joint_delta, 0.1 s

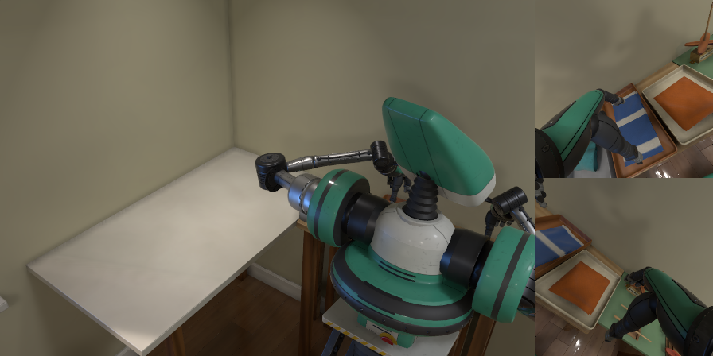R joints 44 37 -37 135 34 -102 51, 428 -93 216, 4 6 -100, 99 12 5, 96, tips 16 -12 123, 21 104 125, 4 106 125, -12 107 121, -28 101 104. L joints 63 73 -53 131 61 -72 58, 450 197 214, 0 -15 -99, -100 4 0, 96, tips 15 12 123, 24 -101 126, 6 -106 126, -10 -40 66, -21 -39 60. Torso joints 275. Base. Camera -850 -263 1072, 67 53 -51, 62 -79 0

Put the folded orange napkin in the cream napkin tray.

R509496504501506487501499t500500500i500501500m500500500r500500500l499503498 L510501506509510479499500t500500501i500496498m500500500r500500500l500500500
